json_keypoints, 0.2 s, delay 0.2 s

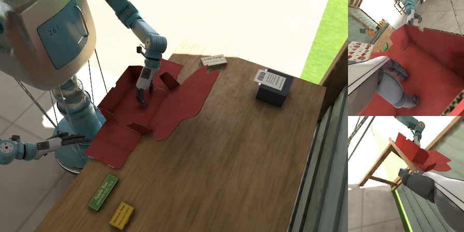R 246 -292 712, 24 27 -93, 63 68 36, 48, tips 62 85 76, 27 143 97, 5 153 102. L 430 40 797, 7 -1 -100, -2 100 -1, 55, tips 14 -13 124, 21 -83 125, 4 -84 125. Base. Camera 857 -576 1689, -26 52 -81, 90 43 0
{"right": {"points": [217.2, -324.4, 823.9, 224.5, -315.0, 699.7, 267.5, -268.4, 724.4], "thumb": [62.1, 85.0, 75.7], "index": [27.1, 143.1, 96.8], "middle": [4.5, 153.0, 101.9]}, "left": {"points": [421.2, 41.1, 916.9, 429.5, 77.9, 796.9, 430.8, 2.5, 797.5], "thumb": [14.4, -13.0, 123.6], "index": [20.6, -83.3, 124.8], "middle": [4.3, -83.5, 125.0]}, "base": [0.0, 0.0, 0.000]}

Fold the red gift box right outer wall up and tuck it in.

{"right": {"points": [240.7, -296.7, 819.9, 251.1, -285.3, 696.2, 294.6, -240.4, 722.6], "thumb": [62.0, 85.1, 75.8], "index": [26.7, 142.8, 97.2], "middle": [3.9, 153.2, 101.6]}, "left": {"points": [421.0, 42.7, 912.1, 428.7, 80.3, 792.1, 430.1, 3.0, 792.8], "thumb": [14.9, -11.4, 124.0], "index": [20.7, -84.0, 124.9], "middle": [4.3, -83.4, 125.0]}}
